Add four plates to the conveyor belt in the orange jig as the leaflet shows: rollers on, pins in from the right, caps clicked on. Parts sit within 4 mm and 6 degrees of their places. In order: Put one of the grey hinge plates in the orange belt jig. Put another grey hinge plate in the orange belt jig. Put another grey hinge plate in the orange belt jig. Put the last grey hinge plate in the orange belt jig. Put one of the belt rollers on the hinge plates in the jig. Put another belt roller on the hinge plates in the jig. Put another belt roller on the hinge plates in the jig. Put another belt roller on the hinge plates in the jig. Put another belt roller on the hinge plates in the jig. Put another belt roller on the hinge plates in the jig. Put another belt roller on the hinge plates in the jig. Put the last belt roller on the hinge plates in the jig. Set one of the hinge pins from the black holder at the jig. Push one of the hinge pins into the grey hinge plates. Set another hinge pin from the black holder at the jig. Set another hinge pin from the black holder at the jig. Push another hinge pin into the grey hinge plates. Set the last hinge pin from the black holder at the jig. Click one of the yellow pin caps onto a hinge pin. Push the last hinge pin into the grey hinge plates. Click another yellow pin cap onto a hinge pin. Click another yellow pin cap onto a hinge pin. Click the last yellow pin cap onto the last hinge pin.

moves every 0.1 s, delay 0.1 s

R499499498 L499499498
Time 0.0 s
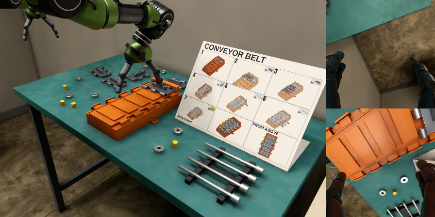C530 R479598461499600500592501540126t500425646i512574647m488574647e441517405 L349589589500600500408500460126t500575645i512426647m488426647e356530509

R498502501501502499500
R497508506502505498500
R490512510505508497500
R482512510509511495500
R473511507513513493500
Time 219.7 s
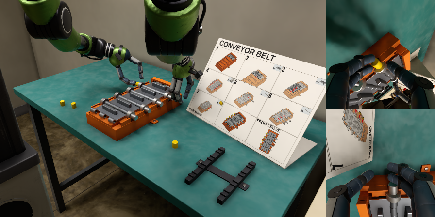C530 R517618478500600501433501426024t500479646i512520646m488520647e503532383 L471613513559579481580445522024t500521645i512481646m488478647e421540443

L517464448535523503500i500498500
L523473432540526502500
L527482423541527502500
L528491419539526501500
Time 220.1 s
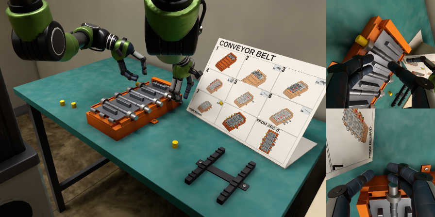C530 R517618478500600501433501426024t500479646i512520646m488520647e503532383 L476603498554584498583447482026t500522645i512479646m488479647e421548421

L529497419538526501500t500501500
R500499499 L529503419536526500500
L529507420535526500500
L530510420534526500500
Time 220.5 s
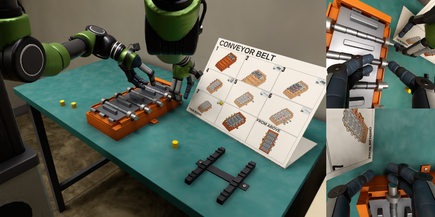C530 R517618478500600501433501426024t500479646i512520646m488520647e503532383 L486603473555582519572466440027t500522646i512479646m488479647e417550394

L530512421534527500500
L531515422534528501500
L532518423535529502500
L532519426535530502500
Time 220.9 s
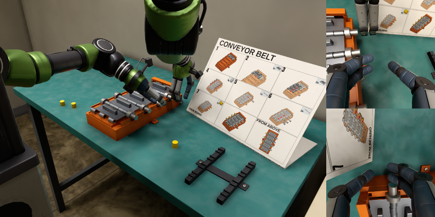C530 R517618478500600501433501426024t500479646i512520646m488520647e503532384 L496607448561573531550495413027t500523646i512479646m488479647e404547380

L531519432534530501500
L525517446530526501500
L518515461525521501500
L511513477517514500500
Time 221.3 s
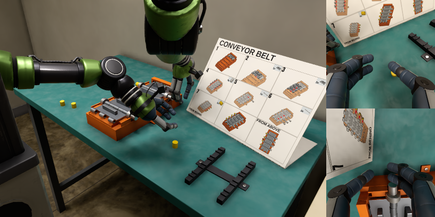C530 R517618478500600501433501426024t500479646i512520646m488520647e503532384 L506612428570561536521530407027t500523646i512479646m488479647e391545385

L507512487510508500500
L504511494
L502509497
L501506498
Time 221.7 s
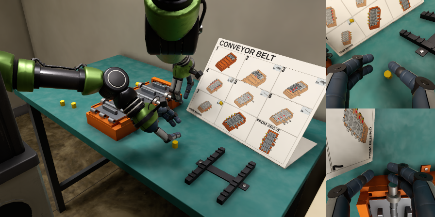C530 R517618478500600501433501426024t500479646i512520646m488520647e503532384 L508616424574557536512541410027t500523646i512479646m488479647e390545390

L500504499
hold
L500501499
hold
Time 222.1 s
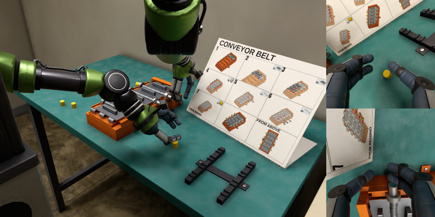C530 R517618478500600501433501426024t500479646i512520646m488520647e503532384 L508618424574557536512541410027t500523646i512479646m488479647e391546390

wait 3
L500505499
L500511499
L500519498500501500500
L500523498
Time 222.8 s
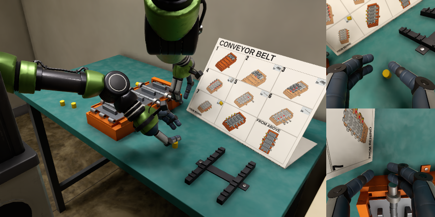C530 R517618478500600501433501426024t500479646i512520646m488520647e503532384 L508619424574557536512541410027t500523646i512479646m488479647e392546390

L500522498
L500518498
L500512498
L500509498t500496500i500503500m500504500
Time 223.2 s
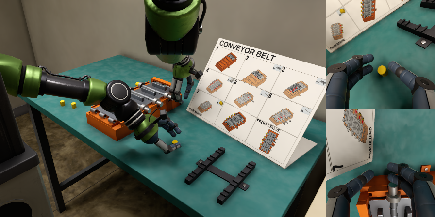C530 R517618478500600501433501426024t500479646i512520646m488520647e503532384 L508626423574557536512541410027t500523646i512479646m488479647e394547391

L499506498t500489500i500510500m500510500
Lt500496499i500502500m500503499
Lt500498500i500502500m500503500
Lt500499500i500504500
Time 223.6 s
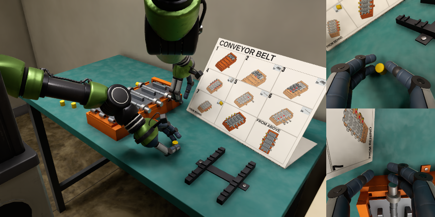C530 R517618478500600501433501426024t500479646i512520646m488520647e503532384 L508629423574557535512541410014t500516646i512484646m488484647e395547392

L500500499t500494499i500504499m500504499
Lt500489496i500507497m500508497
Lt500486494i500509496m500512496
Lt500489495m500512496
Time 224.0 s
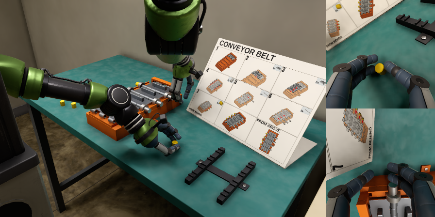C530 R517618478500600501433501426024t500479646i512520646m488520647e503532384 L508629423574557535512541410012t500514645i512487646m488484647e395547392

Li500505499m500513495
Lt500492497m500515495
L500495499m500515494
L500487499
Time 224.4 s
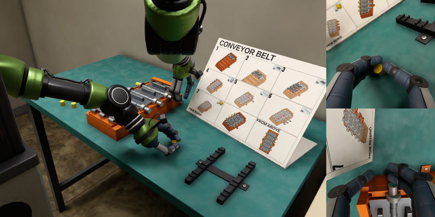C530 R517618478500600501433501426024t500479646i512520646m488520647e503532384 L508629423574557535512541410005t500511643i512495643m488484647e395547392

R499499495501500501500 L498478502496499500500
R498499487503499503500 L494471506488497499500
R494499479505499504500 L487468514479495497500
R488499473 L478468524470492495500
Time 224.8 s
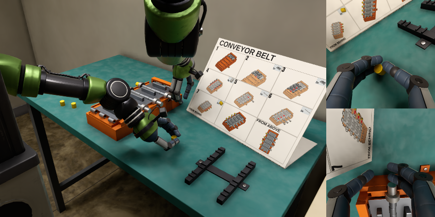C530 R517618477499600502433501426024t500479646i512520646m488520647e503533381 L507623424574559534513537408004t500511644i512495643m488484647e394546390

R482499471503499502500 L470469533464490493500
R478499475500500499500 L463468542461488491500
R477499481497501497500 L457468549460487491500
R479499490495501497500 L453468556461484493500
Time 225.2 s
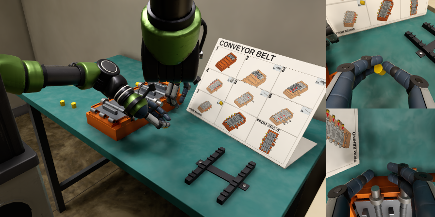C530 R512618469497600505434502425024t500479646i512520646m488520647e501541369 L499614433575564518523500403004t500511644i512495643m488484647e400546380

R483500497496501497500 L451470562462481497500
R487500501497501498500 L452475566464478501500
R491499503 L453482570465477505500
R494499503 L455490572466476508500m500516494
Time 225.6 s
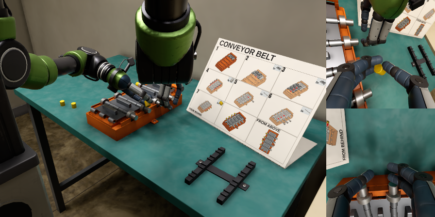C530 R506618467500600501433501426024t500479646i512520646m488520647e499540369 L484604452576565505541459418004t500511644i512495643m488484647e414549384

R496499501 L458496574466476510500
L460501576465475511500
R499499500 L461504577465474512500
L464512575464472512500
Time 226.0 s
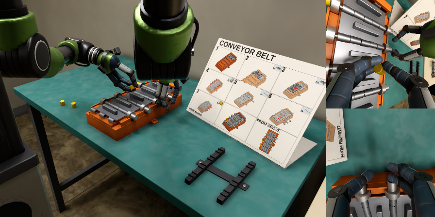C530 R505618468501600500433501426024t500479646i512520646m488520647e498540371 L470603476569572498563438453004t500511644i512495643m488484647e419550402

L468521571463471513500
L477528556465473511500
Rm500499500 L486530539471476510500
L495527521479482507500
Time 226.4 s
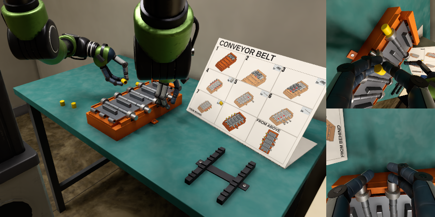C530 R505618468501600500433501426024t500479646i512520646m488520647e498539371 L459609499562577486578438501004t500511644i512495643m488484647e417547426

L500521508487488505500
L502515500
L502510497
L502507497
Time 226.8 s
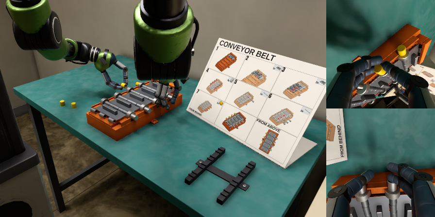C530 R505618468501600500433500426024t500479646i512520646m488520647e498540371 L458616504560578480580445525004t500511644i512495643m488484647e416545433

L502504498
Lt500493498m500517493
hold
L500500498
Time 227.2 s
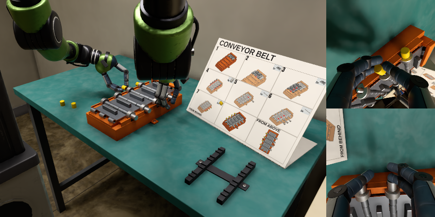C530 R504618468501600500433500426024t500479646i512520646m488520647e498540371 L458618504559578481580446526005t500511644i512495643m488484647e416544434

Lt500491497i500501500
hold
L500499499
hold
L501499498
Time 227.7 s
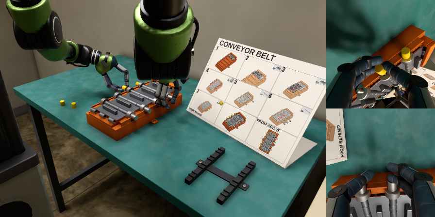C530 R504618468501600500433500426024t500479646i512520646m488520647e498540371 L458619504559578481580446526005t500512645i512496643m488485646e416544434

hold
hold
L501500498
L503500496
L504499495
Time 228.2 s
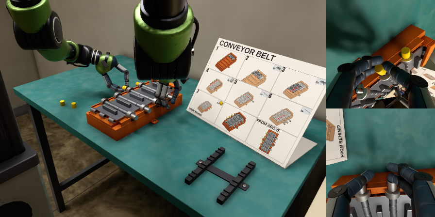C530 R505618468501600500433500426024t500479646i512520646m488520647e498540371 L459619504559578481580446526005t500512645i512496643m488485646e417545433

L505499494
L505499494
L505499494
L505499494
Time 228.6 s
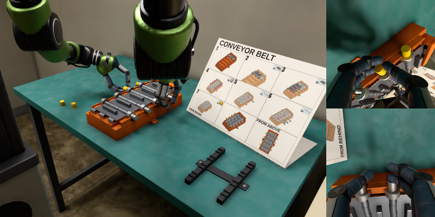C530 R504618468501600500433500426024t500479646i512520646m488520647e498540371 L460619502559578481580446526004t500512645i512496643m488485646e417545432

L505498495
L505498495
hold
hold
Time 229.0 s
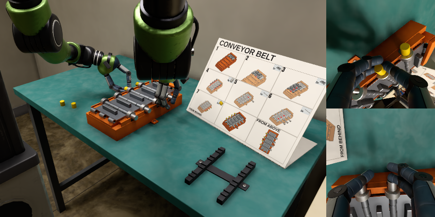C530 R504618468501600500433500426024t500479646i512520646m488520647e498540371 L461619501559578481580446526004t500511645i512496643m488485646e417546430

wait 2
L501500497t500496499i500498501m500513495
L500500498t500498499i500496501m500511496
L499500499t500499500i500495502m500510497
L498500500t500499500i500495502m500508498
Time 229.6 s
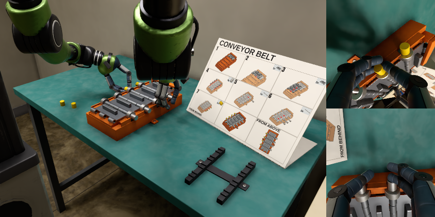C530 R505618468501600500433500426024t500479646i512520646m488520647e498540371 L461619501559578481580446526005t500511645i512495643m488484647e417546430

L498500501t500499500m500507498
Li500497501
Lt500499500m500506499
Rm500499499 L499499500i500498501m500505499
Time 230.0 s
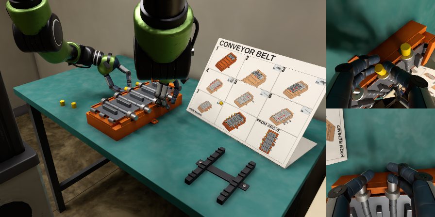C530 R505618468501600500433501426024t500479646i512520646m488520647e498540371 L461619501559578481580446526009t500513646i512490645m488485647e417545431

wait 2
Li500499500
R502498497 Lt500499499m500502499
R506498493m500499500 L500498500t500499500i500501500m500500501
R504498483501499501500 Lt500502500i500499500m500498500
R495499469 Lt500503500i500497500m500497500
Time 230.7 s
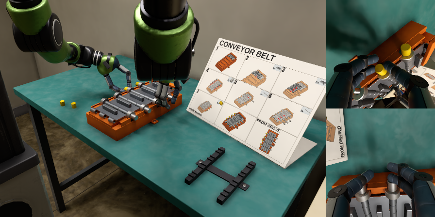C530 R505617468501600500433501426024t500479646i512520646m488520646e498540370 L461619502559578481580446526011t500514646i512488646m488484647e417545431

R484500463m500501501 L500494499t500505500i500495500m500496499
R475501465500500500500 L499487498t500508500i500493500m500494499
R474501475 L495481498504501502500t500506500i500494500m500494499
R477500486 L490477498510504506500m500496499
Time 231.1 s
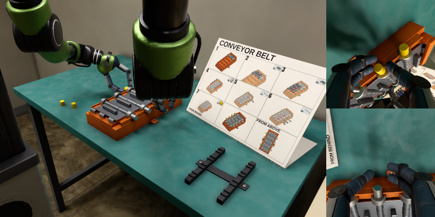C530 R501618458500600501433501426024t500479646i512520646m488520647e498545359 L461617502559578481580446526020t500519646i512484646m488479647e417546430

R483500495499501500500 L478480495520508511500m500501500
R489500500 L462487489530513518500i500498501
R493499502 L447494483538516523500
R495499502 L438499478542518526500
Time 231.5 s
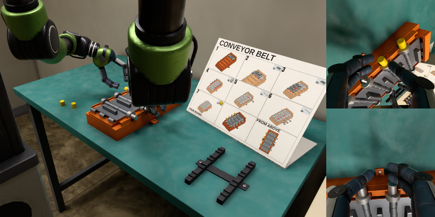C530 R495618455500600500433500426024t500479646i512520646m488521647e496545358 L454612501550587492587451510027t500523646i512480646m488477647e417548421

L433502476543519528500
R498499500 L431504474543519530500
L433505475542518530500
L437505475540518530500
